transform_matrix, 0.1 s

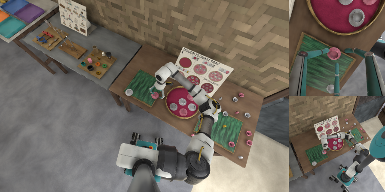R 515 -18 85, -1 -1 -100, -93 37 1, 62, tips 0 -37 200, 32 19 199, -32 19 199. Base. Camera 57 6 1077, 38 8 -92, 20 -98 0
matrix: -0.369 -0.929 -0.011 0.515 -0.929 0.369 -0.006 -0.018 0.010 0.008 -1.000 0.085; gripper: 0.062; thumb: 0.000 -0.037 0.200; index: 0.032 0.019 0.199; middle: -0.032 0.019 0.199
base: 0.000 0.000 0.000

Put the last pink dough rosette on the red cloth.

matrix: -0.369 -0.929 -0.004 0.524 -0.929 0.369 -0.003 0.004 0.005 0.003 -1.000 0.075; gripper: 0.061; middle: -0.032 0.018 0.199
